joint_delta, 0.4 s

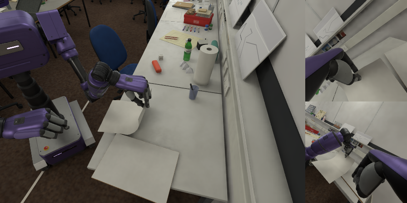R joints 84 24 -75 97 88 -33 -3, 749 179 222, 5 52 -85, 30 80 51, 0, tips 37 77 141, 30 84 218, 11 76 130, -17 70 116, -39 68 105. L joints 39 7 8 116 -35 -99 23, 788 645 162, 19 28 -94, -54 -77 -34, 0, tips 25 -67 219, 29 -91 220, 11 -79 109, -17 -75 98, -39 -73 89. Torso joints 321. Camera 1433 297 977, -58 36 -73, 53 85 0

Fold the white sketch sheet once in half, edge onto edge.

R393433601369708428116500t500500500i500500500m500500500r500499500l500500500 L500500500499500500500501t502488496i502510497m500500500r499500500l501500500
